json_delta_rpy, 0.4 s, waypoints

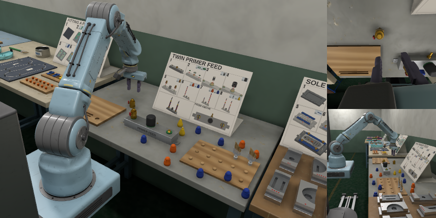R 610 201 119, 0 -1 -100, 20 -98 0, 40. Base. Camera -341 -562 662, 76 45 -47, 54 -84 7

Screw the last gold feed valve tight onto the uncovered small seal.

{"arm": {"position": {"x": 5.6, "y": 7.6, "z": -2.5}, "rotation": {"roll": 0.0, "pitch": 0.1, "yaw": 25.5}}, "base": {"forward": 0.0, "left": -0.1, "turn_left": 0.0}}
